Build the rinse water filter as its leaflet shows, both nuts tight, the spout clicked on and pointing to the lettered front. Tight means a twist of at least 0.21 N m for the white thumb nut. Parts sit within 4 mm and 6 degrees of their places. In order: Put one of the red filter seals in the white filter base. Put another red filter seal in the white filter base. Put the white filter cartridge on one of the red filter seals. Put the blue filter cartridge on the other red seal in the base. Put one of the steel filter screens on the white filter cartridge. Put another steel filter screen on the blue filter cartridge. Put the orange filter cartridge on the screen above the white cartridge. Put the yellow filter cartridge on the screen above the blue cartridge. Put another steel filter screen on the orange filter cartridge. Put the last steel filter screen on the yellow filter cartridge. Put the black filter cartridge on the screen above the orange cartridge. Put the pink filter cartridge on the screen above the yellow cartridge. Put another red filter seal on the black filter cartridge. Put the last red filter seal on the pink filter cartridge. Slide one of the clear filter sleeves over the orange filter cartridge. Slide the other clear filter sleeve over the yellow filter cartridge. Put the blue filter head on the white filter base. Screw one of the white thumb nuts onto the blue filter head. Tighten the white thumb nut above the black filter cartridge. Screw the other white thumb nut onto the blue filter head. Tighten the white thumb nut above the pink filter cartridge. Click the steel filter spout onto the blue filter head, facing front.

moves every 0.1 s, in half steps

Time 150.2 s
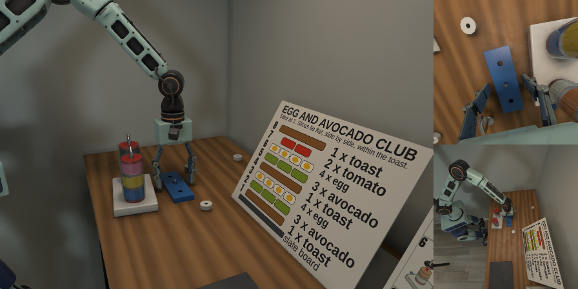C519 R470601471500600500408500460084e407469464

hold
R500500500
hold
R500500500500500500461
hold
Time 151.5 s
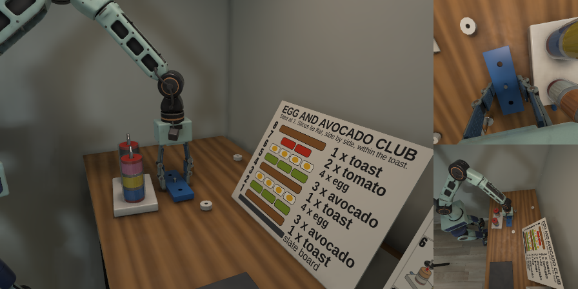C519 R470599471500600500408500460058e407469464

R486430495
R479412489500502500500
R475400488
R471394486498502502500
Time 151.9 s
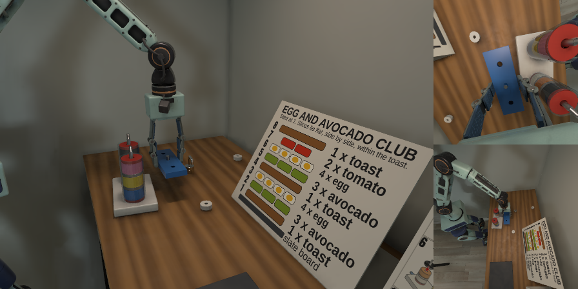C519 R465579469501600501408501461058e396457459

R469390486
R463392485500502502500
R446406476500504502500
R427426467498506502500
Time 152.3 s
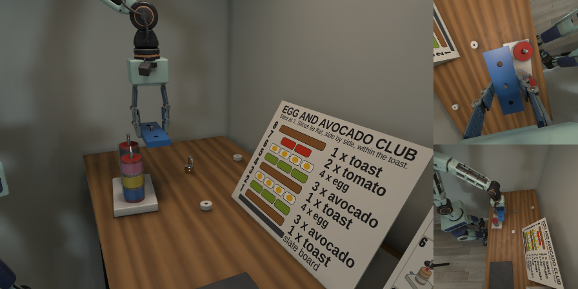C519 R455557464501600501407501463058e381446448

R411460458498508502500
R398490453498508502500
R403506457500506502500
R413508462500506502500
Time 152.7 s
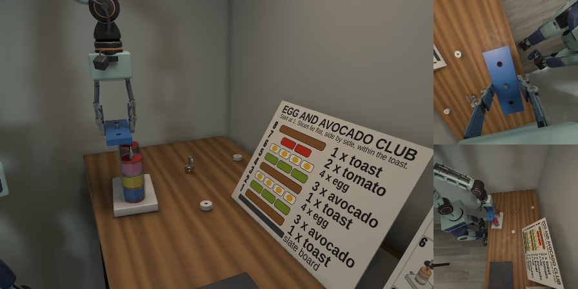C519 R434554454501600501405501468058e365438430

R436506470498504502500
R457504481
R479502491
hold
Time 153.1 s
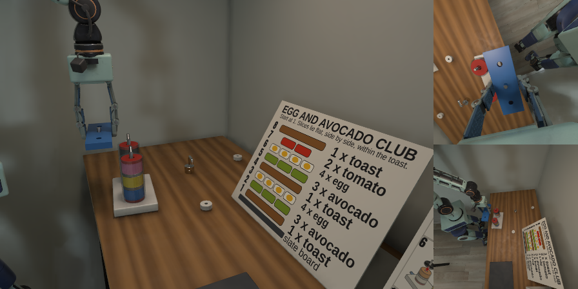C519 R426555451501600500405501469058e358437420

hold
hold
R514500503
R529500508500502500500
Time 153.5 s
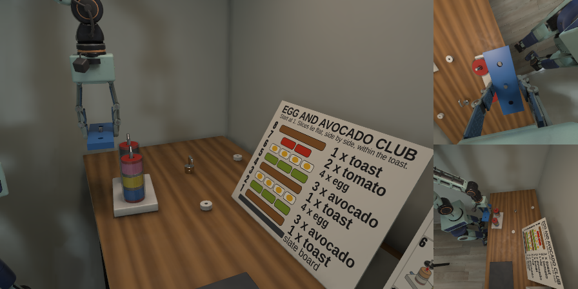C519 R428555451500600500405500469058e359437421

R545502515
R551502516
R553502516
R549504515
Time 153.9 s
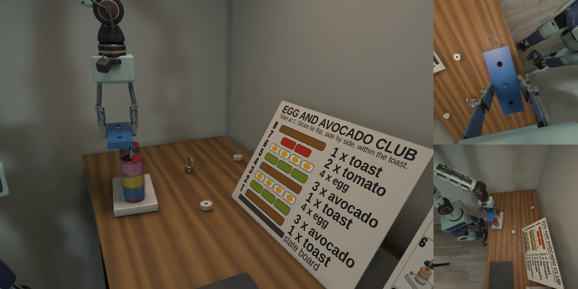C519 R439556455499600500405499470058e367439433

R537506509
R523506506
R510502503
hold
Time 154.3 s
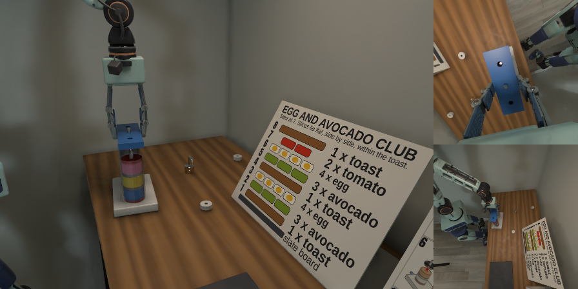C519 R444557456500600500405500470058e371440438

hold
hold
R500502500
R500506500
R500512500
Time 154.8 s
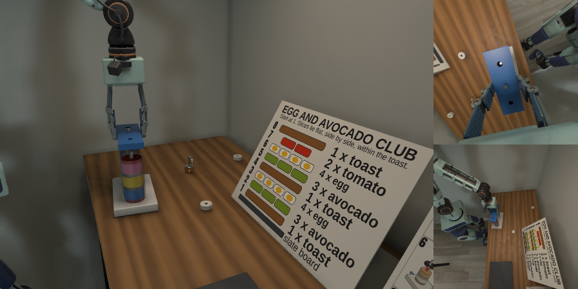C519 R444558456500600500405500470058e371440438

R500514500
R500516500
R500520500
R500524500
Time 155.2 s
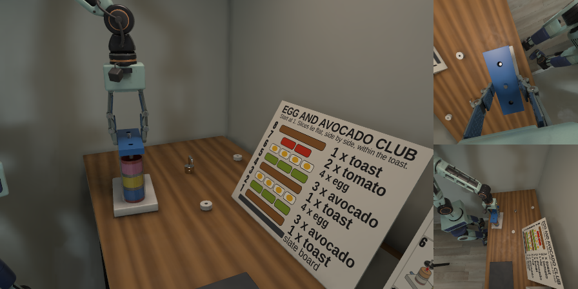C519 R444561456500600500405500470058e373441440

R500524500
R500518500
hold
hold
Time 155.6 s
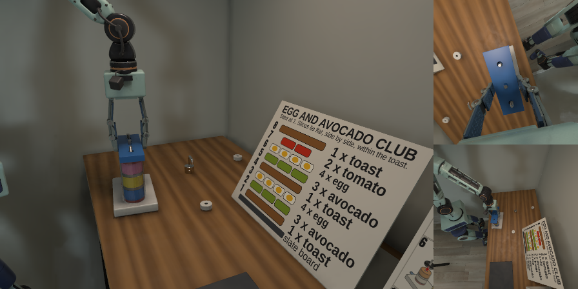C519 R443565456500600500405500470058e375442442

hold
R500500500500500500524
hold
hold
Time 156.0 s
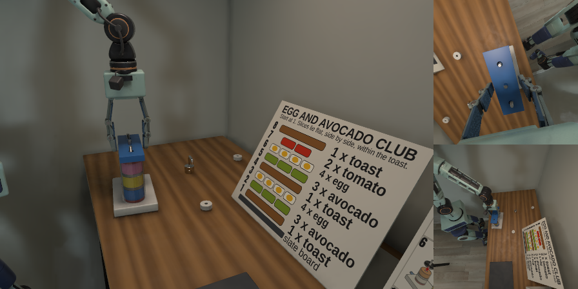C519 R443565456500600500405500470073e375442442

hold
hold
hold
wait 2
R512482497500494500500
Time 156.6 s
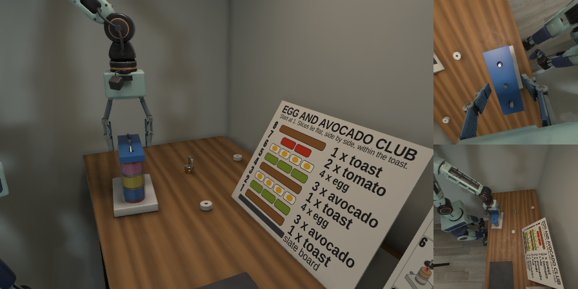C519 R443565456500600500405500470082e375442442

R526464492500486500500
R541458487500470500500
R557462484500456500500
R563474483500446502500
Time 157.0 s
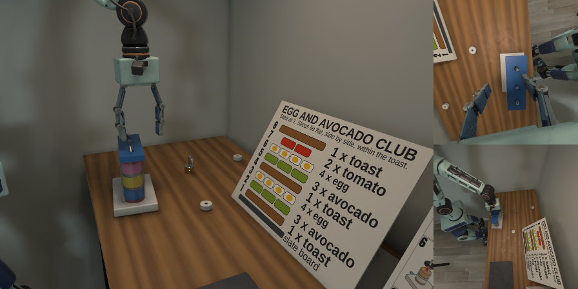C519 R454556453500600500416500446082e377443441

R561490484500442502500
R557504484502440500500
R553516484502440498500
R551532484500442498500
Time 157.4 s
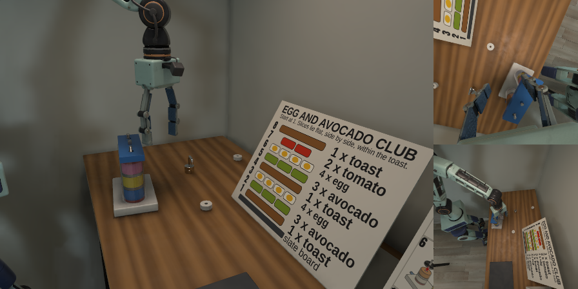C519 R467558450499600500449500414082e388447443

R551546486500442498500
R553556486500440498500
R555566484500440498500
R555572484502442498500
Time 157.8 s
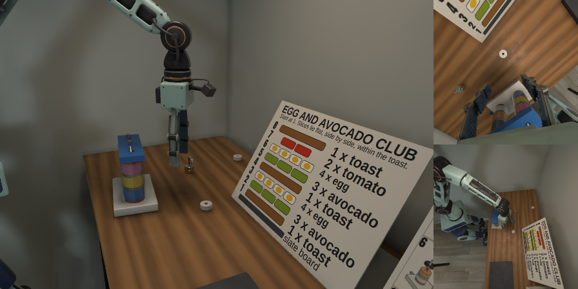C519 R478572446499600500492499400082e402455444

R559576484502442498500
R559578482500448498500
R557576484500456498500
R543562489500468498500
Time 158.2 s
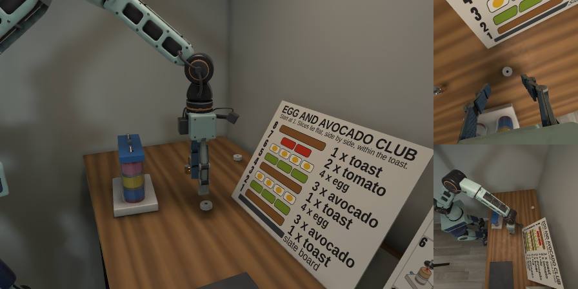C519 R491588443499600500529500404082e417467442

R528544492500482498500
R514520497
R504506498500498498500
hold
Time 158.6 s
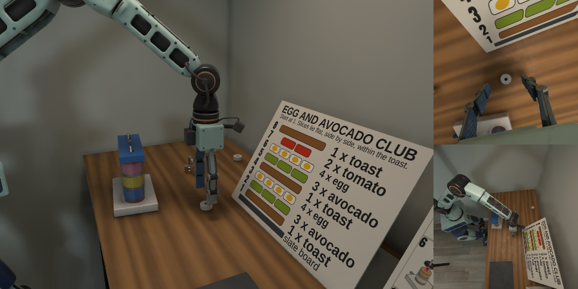C519 R493593442500600499535500406082e422472441

hold
hold
hold
R502520500500500500467
R504540500
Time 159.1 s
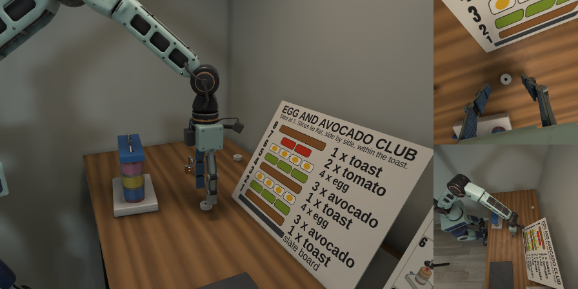C519 R493593442500600500535500406082e422473441

R504544500
R502532500
R500518500
hold
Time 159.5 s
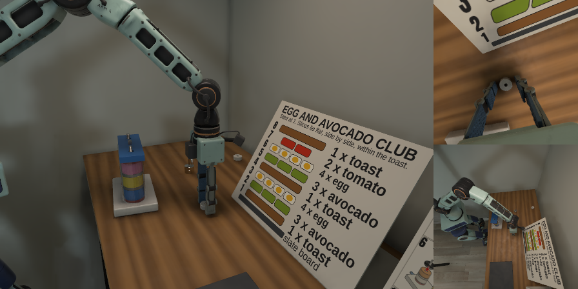C519 R494602442500600500535500406049e425477441

hold
hold
R500500500500500500469
hold
hold
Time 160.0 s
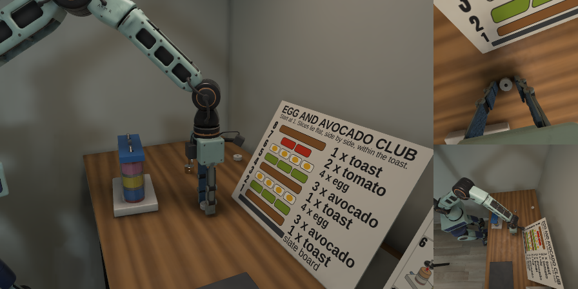C519 R494602442500600500535500406042e425477441

hold
hold
hold
hold
hold
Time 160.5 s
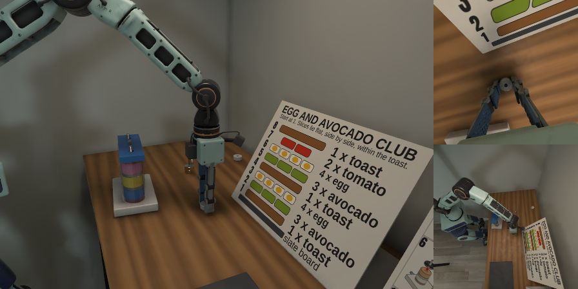C519 R494602442500600500535500406030e425477441

R492478503500498500500
R480456507500490500500
R461434519500476500500
R444420528500462500500
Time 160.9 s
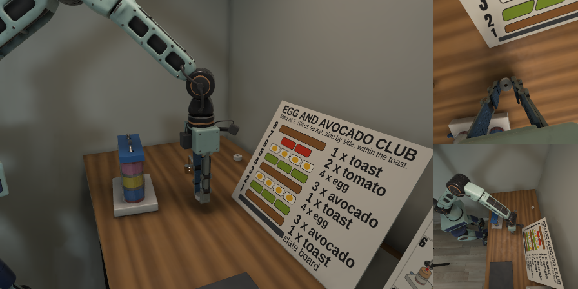C519 R490593444500600500543500410030e419469441

R434414533500450502500
R432418533500444504500
R436422533500440502500
R438426530500438502500
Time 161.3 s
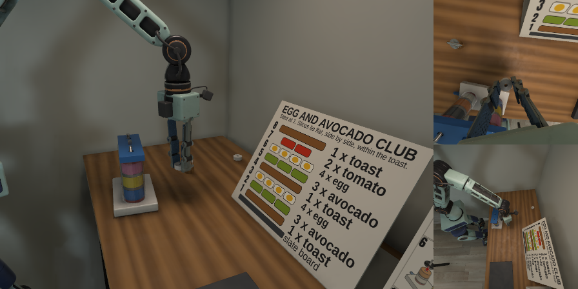C519 R475575451501600500575499434030e403454438

R442428528500438502500
R444432528500438502500
R444442528500438502500
R442448528500438502500
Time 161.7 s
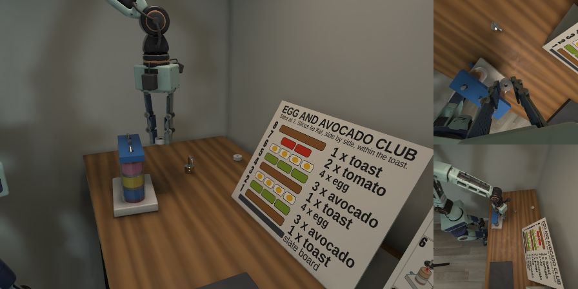C519 R464561457501600500596499471030e389445434

R440458528500440502500
R438462532500440502500
R434466533500444502500
R436468531500450502500
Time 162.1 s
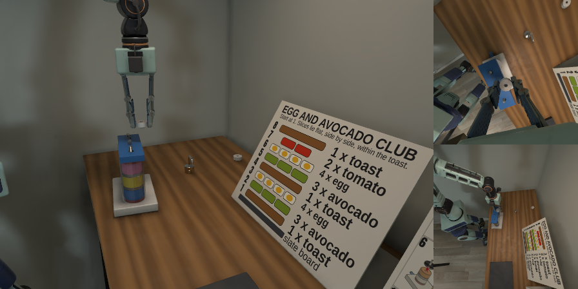C519 R449551464501600500598499522030e377441431

R448474526500462502500
R459480521500476502500
R479490512500488502500
hold
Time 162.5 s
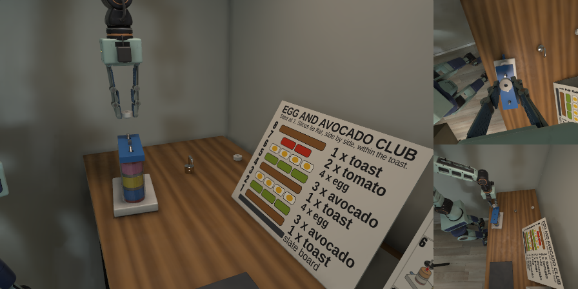C519 R439546469501600500591499542030e370439429

hold
hold
hold
hold
R498514502
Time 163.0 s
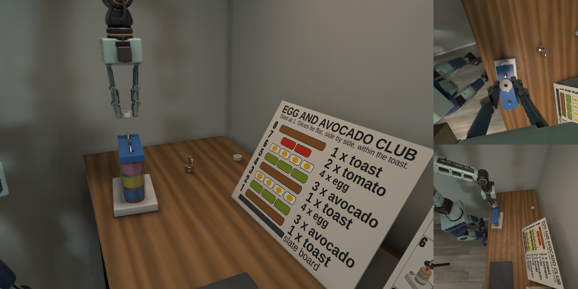C519 R440546469500600500591500542030e370439429

R498528502
R498538502
R498538500
R500534500
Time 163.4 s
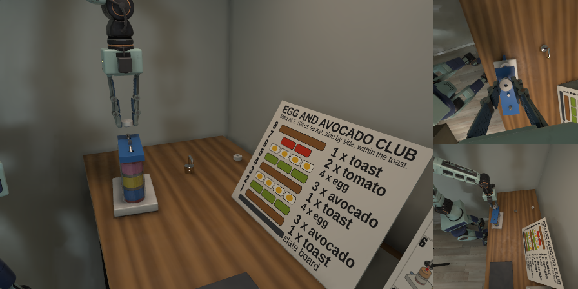C519 R439554469500600500591500542030e373440430

R500524500
R500518500
R500514500
R500512500
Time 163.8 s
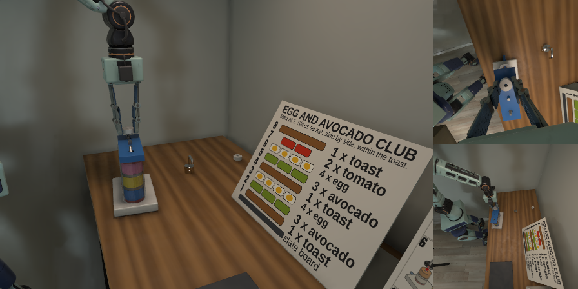C519 R439558469500600500591500542030e375440431

R500510500
R500510500
R500508500
hold
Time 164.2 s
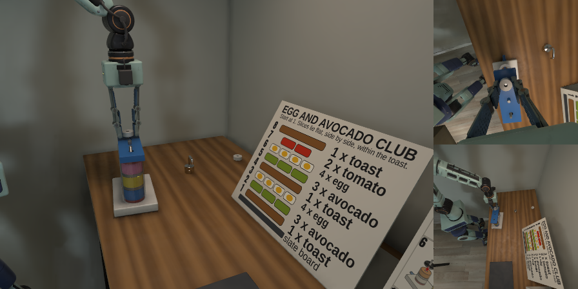C519 R439560469500600500591500542030e376441432

hold
R502502500500544500500
R502502500500588500500
R502502500498602500500
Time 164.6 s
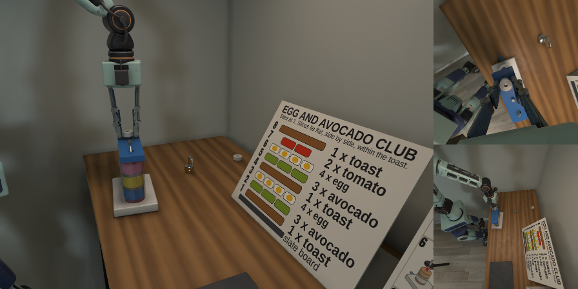C519 R439560469500600500598500520030e376441432

R502502500498604500500
R502502500500604500500
R502502500500604500500
R502502500500604500500
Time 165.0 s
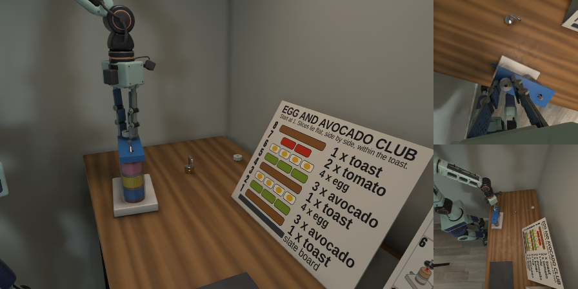C519 R439560469500600500584500445030e376441434

R502502500500606500500
R502502500498604500500
R502502500498606500500
R502502500500604500500
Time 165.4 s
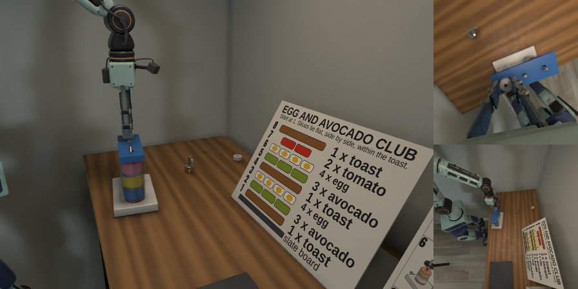C519 R439561469500600500509500400030e375441435

R502502498500602500500
R502502498498604500500
R502502498498604500500
R500502500498602500500
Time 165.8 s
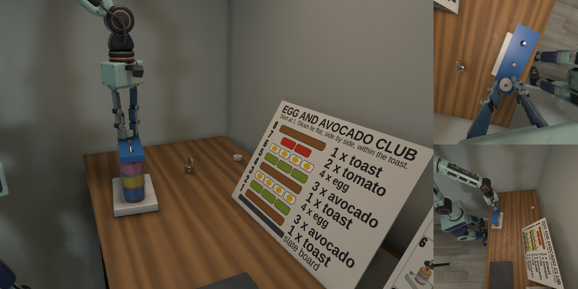C519 R439561469500600501444500417030e374441436

R500502500498604500500
R500502500498604500500
R500502500498604500500
R500502500498604500500
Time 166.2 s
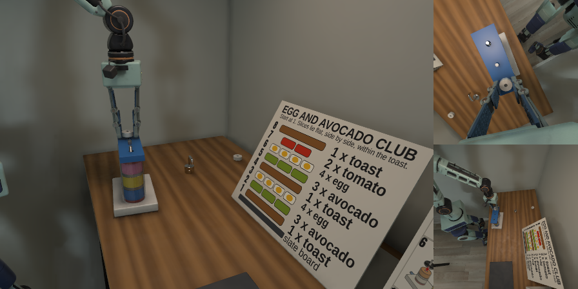C519 R439561469500600500400500491030e373441438

R500502500498604500500
R500502500500604500500
R500502500500596500500
R500502500500560500500
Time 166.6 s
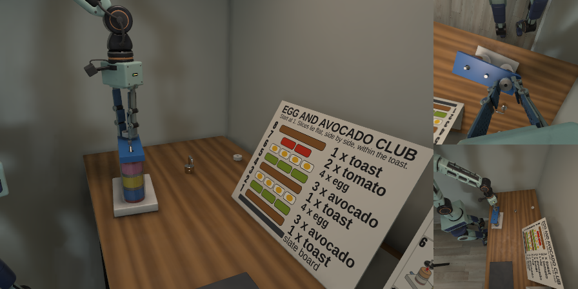C519 R439561469501600500422500563030e372441439

R500502500500522502500
hold
hold
R500502500500498500515
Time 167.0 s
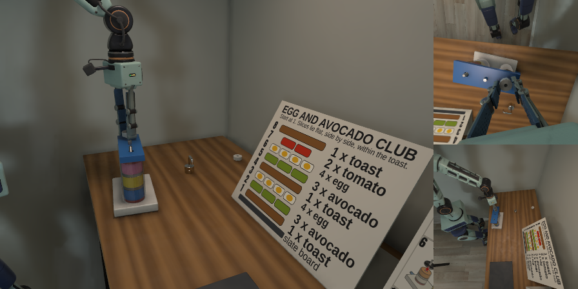C519 R439561469500600500429500570030e372441440

R500502500500498500512
R500500500
hold
R500500500500496500500
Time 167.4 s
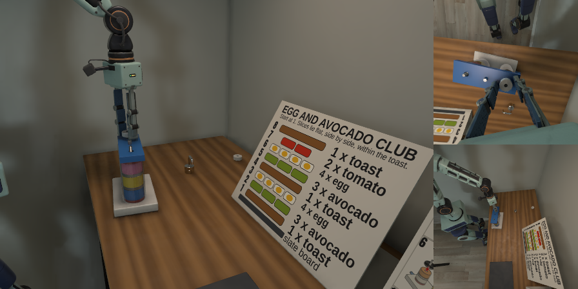C519 R439561468500600500428500570042e372441440

R500500500500478500500
R500500500500454500500
R500500500500426500500
R500500500502400500500
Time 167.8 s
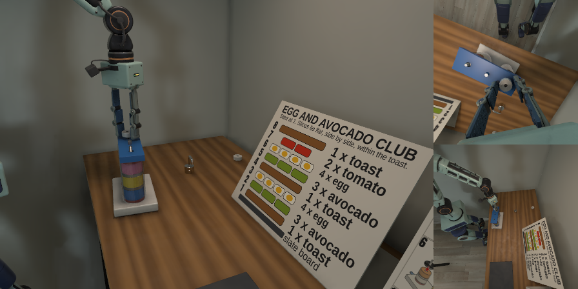C519 R439561469500600500413500549042e373441439

R500500500502392500500
R500500500500390500500
R502500500500390500500
R502500500500390500500
